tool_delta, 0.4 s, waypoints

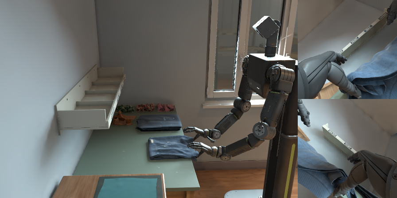R 257 832 1679, -87 47 -11, -47 -88 -6, 81, tips 13 -11 103, 18 88 105, 3 89 105, -11 90 102, -23 85 87. L 254 831 1471, -88 47 8, 47 88 -4, 81, tips 12 11 103, 18 -89 104, 4 -89 105, -10 -90 102, -23 -85 87. Base. Camera 867, -1 31 95, 100 2 0

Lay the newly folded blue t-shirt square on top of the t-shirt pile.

R500500500t500500500i500501500m500500500r500500500l499503498 L500507500500500500488t500488501i500510501m500507500r500510500l500506503 B500500500
